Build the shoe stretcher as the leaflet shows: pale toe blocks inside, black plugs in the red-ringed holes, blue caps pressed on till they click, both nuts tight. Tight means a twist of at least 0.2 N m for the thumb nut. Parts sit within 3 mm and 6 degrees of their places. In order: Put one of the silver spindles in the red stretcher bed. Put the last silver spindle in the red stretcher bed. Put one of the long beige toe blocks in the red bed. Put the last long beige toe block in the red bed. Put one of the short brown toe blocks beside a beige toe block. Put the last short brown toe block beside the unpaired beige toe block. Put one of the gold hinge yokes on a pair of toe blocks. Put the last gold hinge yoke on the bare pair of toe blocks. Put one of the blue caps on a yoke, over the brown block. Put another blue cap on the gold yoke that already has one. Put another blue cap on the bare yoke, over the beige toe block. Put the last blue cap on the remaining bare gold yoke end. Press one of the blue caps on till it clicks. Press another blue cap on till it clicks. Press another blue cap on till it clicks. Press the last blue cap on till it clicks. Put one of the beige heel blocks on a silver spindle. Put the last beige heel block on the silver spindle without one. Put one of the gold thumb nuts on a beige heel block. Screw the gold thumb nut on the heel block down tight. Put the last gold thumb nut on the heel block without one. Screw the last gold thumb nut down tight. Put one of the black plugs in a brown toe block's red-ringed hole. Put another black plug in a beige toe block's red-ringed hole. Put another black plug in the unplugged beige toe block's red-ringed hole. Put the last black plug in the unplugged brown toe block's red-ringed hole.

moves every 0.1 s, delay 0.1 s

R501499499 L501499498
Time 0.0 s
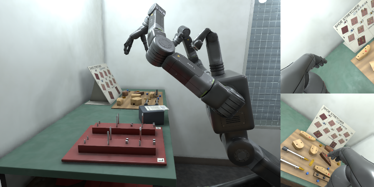C512 R549513583500600500402500522096t515488623i521606624m504606625r487607622l472604602e609526609 L496500508500600500598500478096t515512623i521394624m504394625r487393622l472396602e521499440

R502496498 L502496498
R503491498e502493500 L503490498e504493501
R503483498500500501500e504486499 L504482498500500501500e506486502
R504476498e505479499 L504476498e507480502
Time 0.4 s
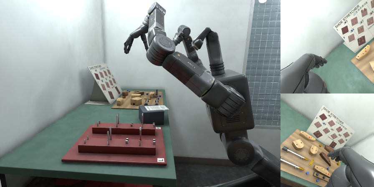C512 R549511583500600500402500522096t515488623i521606624m504606625r487607622l472604602e609525609 L497497508500600500598500478096t515512623i521394624m504394625r487393622l472396602e522498440

R503473498501500501500e502476498 L504473498501500501500e508478503
R501468498e497474497 L502469498e510477506
R500472498e497477498 L500473499e509480507
R500475499e499479498 L499476499e508481507
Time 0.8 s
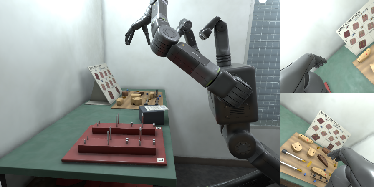C512 R550500583499600500402499522096t515488623i521606624m504606625r487607622l472604602e609516608 L498486508499600501598501478096t515512623i521394624m504394625r487393622l472396602e525489441

R500479499e502481499 L500479499e507482505
R501479499e502482499 L501480498e506483504
R501480498e502482499 L501480499e506483504
R501478498e501481499 L500478499e507481505
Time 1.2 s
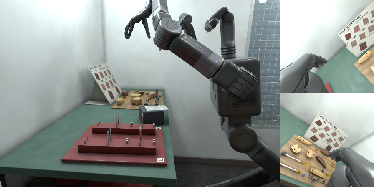C512 R550492583499600500402499522096t515488623i521606624m504606625r487607622l472604602e609507607 L498478508499600500598501478096t515512623i521394624m504394625r487393622l472396602e528482442

R500479498e502481499 L500479499e506481504
R500477499e501480499 L500479498e506481505
R500479499e501481499 L500480498500500500500e506482505
R500480499e501482499 L500481498e506483505
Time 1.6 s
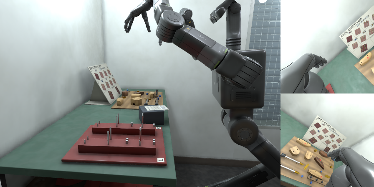C512 R550484583499600500402499522096t515488623i521606624m504606625r487607622l472604602e609499606 L498470508499600501598501478096t515512623i521394624m504394625r487393622l472396602e530475444

R500482499e501483499 L500482499e505484505
R499481499500500500500e501482499 L500481499500500500500e505484506
R499480499e501481499 L500480499e505484506
R499481499e502481499 L499483499e503485505
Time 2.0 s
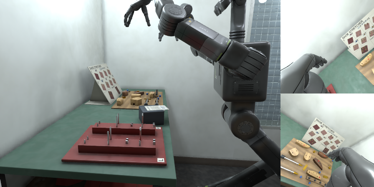C512 R549477583499600500402499522096t515488623i521606624m504606625r487607622l472604602e609492606 L497462508499600500598501478096t515512623i521394624m504394625r487393622l472396602e532468445

R500485498500500500500e505483500 L499486499e501486502
R500492498500500499500e505490501 L499493499500500500500e500492502
hold
hold
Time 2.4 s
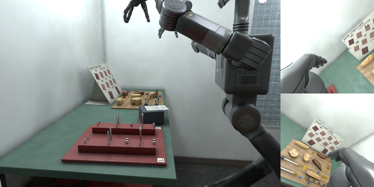C512 R549472583500600500402500522096t515488623i521606624m504606625r487607622l472604602e611485605 L497458508500600500598500479096t515512623i521394624m504394625r487393622l472396602e533463446

R500498499
hold
hold
hold
Rr500498500
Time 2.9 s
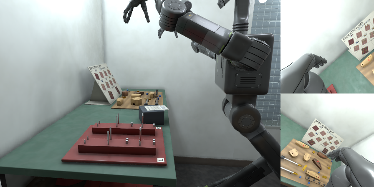C512 R549472583500600500402500522096t515488623i521606624m504606625r487607622l472604602e610485605 L496459508500600500598500478096t515512623i521394624m504394625r487393622l472396602e533463446

Ri501500500m501500500r500475500l501490505
Ri502500500m502500500r501445484l504460505
Rr502441459l507438484
Ri502500500r503461446l506448457
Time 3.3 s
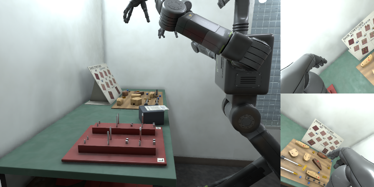C512 R549472583500600500402500522096t515488623i522605624m505606625r488565615l474578610e610485605 L496458508500600500598500479096t515512623i521394624m504394625r487393622l472396602e533463446

Rr501487462l503475456
Rr501498484l500497475
Rr500500496l500500493
Rl501500498
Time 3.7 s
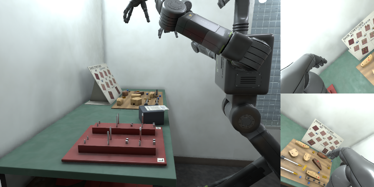C512 R549472583500600500402500522096t515488623i524605624m506606625r490540567l478539563e610485605 L496458508500600500598500479096t515512623i521394624m504394625r487393622l472396602e533463446

R500499497499500501500l501500498
R499499495497500501500
R498500492494500502500l500500498 L501499498
R496501488491500503500
R495501484488500505500
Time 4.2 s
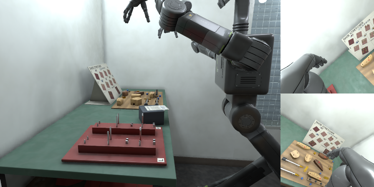C512 R548472582499600496402500522096t515488623i524605624m506606625r490540567l479538561e611486606 L497458508500600500598500478096t515512623i521394624m504394625r487393622l472396602e533463446

R494501480484500505500l500501499
R494500475480501505500e513507503
R494498471475502505500
R496495468471502504500
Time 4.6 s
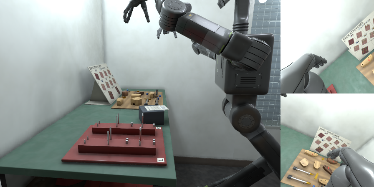C512 R545473574493597476403499522096t515488623i524605624m506606625r490540567l479539560e613488606 L496458508500600500598500478096t515512623i521394624m504394625r487393622l472396602e533463446

R498492466467503503500
R499487465462503501500
R501481464457504499500
R504475466453505496500
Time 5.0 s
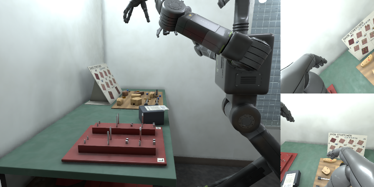C512 R543470560488577438403506525096t515488623i524605624m506606625r490540567l478539560e618492607 L496458508500600500598500479096t515512623i521394624m504394625r487393622l472396602e533463446

R506469471449505493500
R507462477445505490500
R506457486442505486500
R505455497439505482500
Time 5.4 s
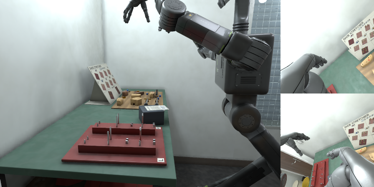C512 R545457547487522403407531520096t515488623i524605624m506606625r490540567l478539560e625496608 L496458508500600500598500479096t515512623i521394624m504394625r487393622l472396602e533463446

R502455509435504479500
R499458522434503476500
R495464534432502474500
R489472540430499473500
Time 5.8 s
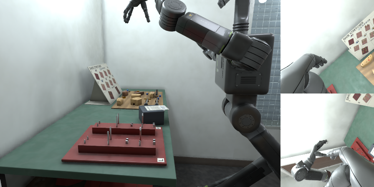C512 R545437550476447419421559484096t515488623i524605624m506606625r490540567l478539560e636498607 L497458508500600500598500479096t515512623i521394624m504394625r487393622l472396602e533463446

R477484531430493471500
R463496519429486469500
R453510508430481467500
R448524502431482464500
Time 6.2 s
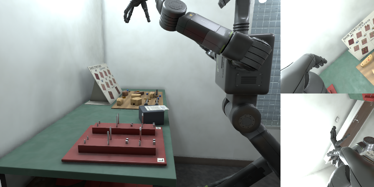C512 R536428566449415487448542426096t515488623i524605624m506606625r490540567l478539560e638498607 L497458508499600500598501478096t515512623i521394624m504394625r487393622l472396602e533463446

R448536495434484462500
R451548489435486460500
R458560482439489459500e471493500 Le501500502
R466568476443494459500e474491498
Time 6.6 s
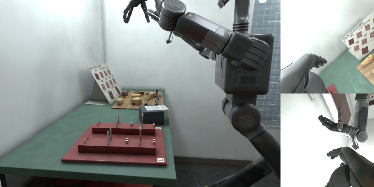C512 R515443567412464532475479406096t515488623i524605624m506606625r490540567l478539560e625497608 L496458508500600500598500479096t515512623i521394624m504394625r487393622l472396602e533463446

R476570471449498459500e476489498
R486573469454502459500e476490497
R496572469459506459500e479488497
R505569471464509460500e480487496
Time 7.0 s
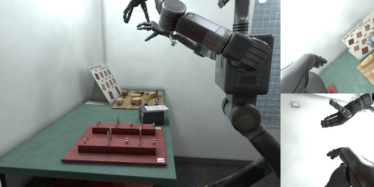C512 R503475557412539526454439436096t515488623i524605624m506606625r490540567l478539560e615494607 L496458508500600500598500479096t515512623i521394624m504394625r487393622l472396602e533464446

R513563474471512463500e481487495
R519557477476514466500e483488495
R523551481481516468500e484488495
R525542486486516472500e486487494
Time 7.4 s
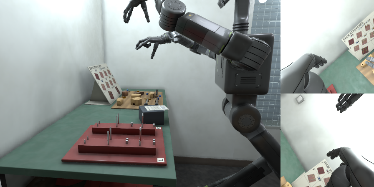C512 R509503547448585510417453471096t515488623i524605624m506606625r490540567l478539560e607489605 L496459508500600500598500479096t515512623i521394624m504394625r487393622l472396602e533464446

R526537488490515475500e488489495
R525530492493514479500e491491496
R523524494495512482500e492493496
R519517496497511485500e493493497
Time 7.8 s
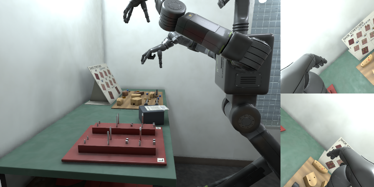C512 R520519542482598502402482496096t515488623i524605624m506606625r490540567l478539560e602485603 L496459508500600500598500479096t515512623i521394624m504394625r487393622l472396602e533464446

R515513496498508488500e494496498
R511508498499506492500e496495497
R506504498500503496500e498498499
hold
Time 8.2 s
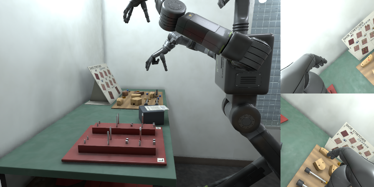C512 R527526541499600499400499509096t515488623i524605624m506606625r490540567l478539560e600483602 L496458508500600500598500478096t515512623i521394624m504394625r487393622l472396602e533463446

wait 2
R501498499
R501499499t500501500i500497501m500499500
R501509499t500506501i500490501m500493500
R501524498t500511501i500486501m500488500
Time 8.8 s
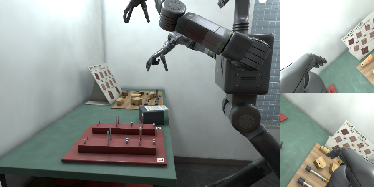C512 R527526541500600500400500510096t515488623i524605625m506606625r490540567l478539560e599482602 L496458508500600500598500479096t515512623i521394624m504394625r487393622l472396602e533463446

R501539498t500515501i500488500m500488500
R501549499t500513500i500489500m500488500
R501554498t500512500i500489500m500488500e496521503
R501555498t500513500i500489500m500488500e493519501
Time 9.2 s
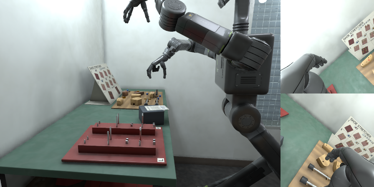C512 R527540541500600500400500510072t515503624i524589626m506592625r490540567l478539560e598488603 L496458508500600500598500479096t515512623i521394624m504394625r487393622l472396602e533463446

R502554498t500513500i500489500m500488500
R502553498t500511500i500495500m500489500
R501547499t500502500i500495500m500495500
R501536499t500502500i500497500m501496500
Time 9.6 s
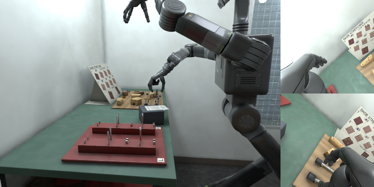C512 R527562541500600500400500510044t515518624i524576626m506577625r490540567l478539560e595497603 L496458508500600500598500479096t515512623i521394624m504394625r487393622l472396602e533464446

R501521499t500502499i500497499r500500499
Rt500499500i500499500m500499500
Rt500501500i500498500m500499500
Rt500509499i499495500m500495499r500501498l500500498
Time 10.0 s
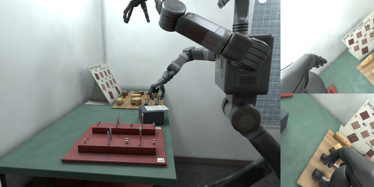C512 R527572541500600500400500510038t515520624i524573625m507573625r490540566l478539560e594502602 L496458508500600500598500478096t515512623i521394624m504394625r487393622l472396602e533464446

R501499499t500501500i500499500m500499500r500501500l501500500
R500502499t500499500i500502500m500501500r500500501
R500509499l500500501
R499516499t500499500
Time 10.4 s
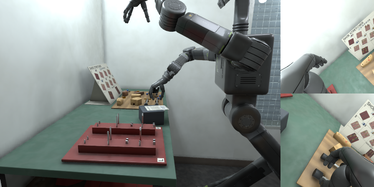C512 R527573541500600500400500510034t515522624i524571625m506572625r490541566l479539559e594502602 L496458508500600500598500479096t515512623i521394624m504394625r487393622l472396602e533464446

R500520499e495506498
R500520499
R501516499
R501511499
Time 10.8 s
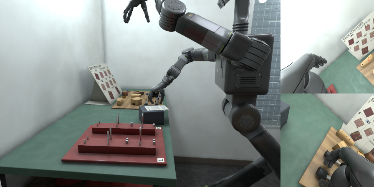C512 R527580541500600500400500510037t515521624i524573625m506573625r490540566l478539560e592505602 L496458508500600500598500478096t515512623i521394624m504394625r487393622l472396602e533463446

R501505499
hold
hold
hold
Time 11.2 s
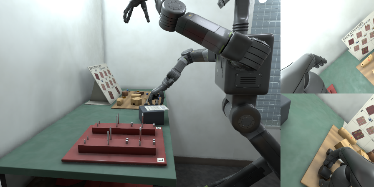C512 R527583541500600500400500510037t515521624i524573625m506573625r490540566l478539560e591507601 L496458508500600500598500479096t515512623i521394624m504394625r487393622l472396602e533464446

hold
hold
R501497499
R501497498
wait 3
Rt500503500i500496500m500496500
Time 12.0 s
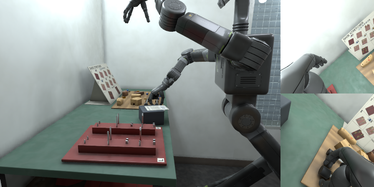C512 R527583541500600500400500510037t515521624i524573625m506573625r490540566l478539560e591506601 L496458508500600500598500479096t515512623i521394624m504394625r487393622l472396602e533463446

Rt500504500i500495500m500495500
Rt500504500i500495500m500495500
Rt500504500i500495500m500495500
Ri500495500m500495500
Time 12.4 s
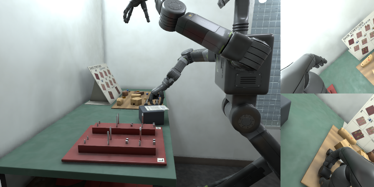C512 R527583541500600500400500510028t515525624i524568625m506568625r490540566l478539560e591506601 L496458508500600500598500479096t515512623i521394624m504394625r487393622l472396602e533463446

Rt500503500i500495500m500495500
Rt500503500i500499500m500499500
Rt500501500i500498499m500498499
Rt501515496i499492497m499492497r500500498l501500498
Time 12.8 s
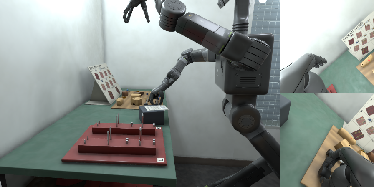C512 R527583541500600500400500510023t515527624i524565626m507565626r490540566l478539560e591506601 L496458508500600500598500479096t515512623i521394624m504394625r487393622l472396602e533463446

Rt503527490i498485495m499486494r500500497
Rt504533486i497482494m499483492l501500497
R501498499r500500497
R501497499i497482494m499483492r500500497l501500497
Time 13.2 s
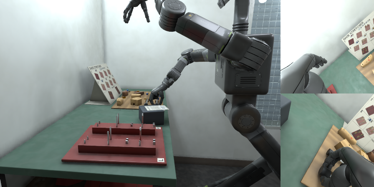C512 R527583541500600500400500510020t515529624i524564625m506564625r490540564l479539557e591507601 L496458508500600500598500479096t515512623i521394624m504394625r487393622l472396602e533463446

R501495499r500500497
R501492499t503531487r500500497l500500498
R501488499i498481493r500500497l500500498
R501483499
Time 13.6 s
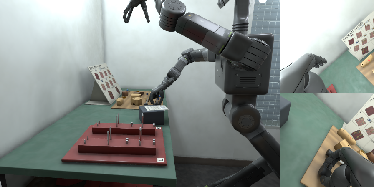C512 R527581541500600500400500510019t515529624i523564625m506564625r490540560l479539554e592506601 L496458508500600500598500479096t515512623i521394624m504394625r487393622l472396602e533463446

R500474499r500501498l500501498
R500464499
R500453499e507477502
R499447497501499500500r499501499l500501499e505473501
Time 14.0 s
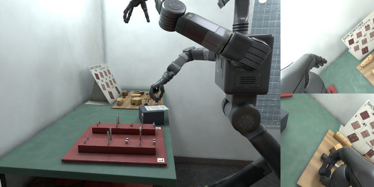C512 R527571541500600500400500510019t515529624i525563625m506564625r490541558l479540552e594502602 L496458508500600500598500478096t515512623i521394624m504394625r487393622l472396602e533463446

R494446492502497500500
R488451484502494499500
R478463473504489499500r500501499l500501499
R470476465505485500500
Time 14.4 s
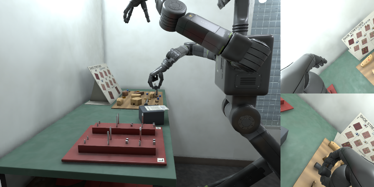C512 R524551537500600501400500504019t515529624i525563625m506564625r490541557l478541552e593492602 L497458508500600500598500478096t515512623i521394624m504394625r487393622l472396602e533464446

R465488460506483500500e456487474
R467495461505484501500e460489473
R474498468504487501500
R483499479503491501500
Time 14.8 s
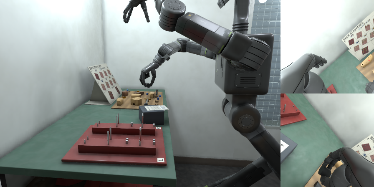C512 R511547522499600509402501482019t515529624i525563625m506564625r490542556l478542551e577486592 L496458508500600500598500479096t515512623i521394624m504394625r487393622l472396602e533463446

R492499490
hold
hold
hold
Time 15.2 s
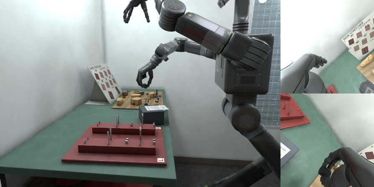C512 R507547519498599510403500477019t515529624i525563625m506564625r490542556l478542551e571486587 L497458508500600500598500479096t515512623i521394624m504394625r487393622l472396602e533463446

R501499498
B500505506
B500516519
B500529536
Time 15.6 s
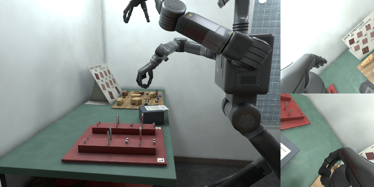C512 R507547517498600510403500476019t515529624i525563625m506564625r490542556l478542551e571486587 L496458507499600500598500480096t515512623i521394624m504394625r487393622l472396602e533463445

L499499490501500499500 B500541550
L499499490 B500551561
B499557568
B499557569
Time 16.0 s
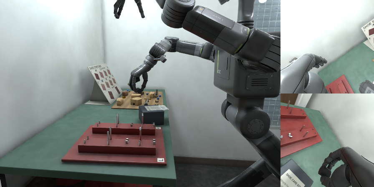C512 R497547480496599510408500461019t515529624i525563625m506564625r490542556l478542551e551486563 L488459468501600500600499495096t515512623i521394624m504394625r487393622l472396602e533464417

B499553564
B499545554
B500535543
B500521527
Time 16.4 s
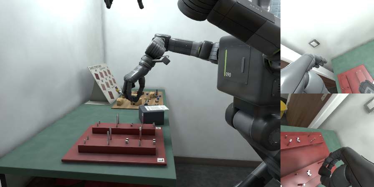C512 R494547437494599509416500445019t515529624i525563625m506564625r490542556l478542551e532486528 L488458423500600501599500513096t515512623i521394624m504394625r487393622l472396602e542463382

hold
hold
hold
Rt505531487i496481493r500501499
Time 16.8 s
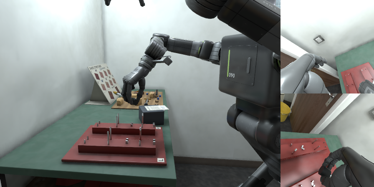C512 R494547431494599509418500443019t515529624i525563625m506564625r490542556l478542551e529486519 L488459418500600500599500516096t515512623i521394624m504394625r487393622l472396602e545463374

hold
hold
hold
hold
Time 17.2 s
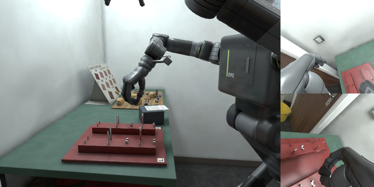C512 R494547431494599509418500443019t516529624i523564625m506563625r490543555l478542551e528486518 L488458417500600500599500516096t515512623i521394624m504394625r487393622l472396602e545463373

hold
hold
hold
R506500491500495500500 L511503485e502496474
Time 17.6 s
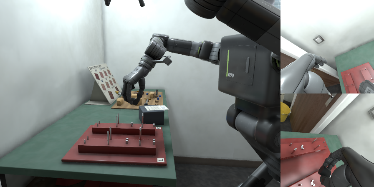C512 R494547431494599509418500443019t516529624i523564625m506563625r490543555l478542551e529486519 L488458418500600500599500516096t515512623i521394624m504394625r487393622l472396602e545463373

R512501484500489500500t503532487m500484493 L521507471500499500500e504496452
R518503477501483500500 L529511460500498500500e507497440
R520503474501480501500 L531512459501498500500e511499442
R520504474500480500500 L531513460501498500500e517497444
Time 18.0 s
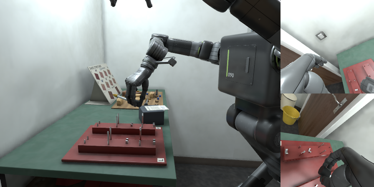C512 R499548425493599508428501430019t516529624i523563625m507563625r490543555l478542551e527486517 L495462407500600500598500517096t515512623i521394624m504394625r487393622l472396602e546462358

R520505474499479500500 L531513461500498499500e524493445
R521504474499479500500 L532512461500498499500e530491447
R521504474500479501500 L531512460500498499500e535490449
R521505474500479500500 L531513459e540491452
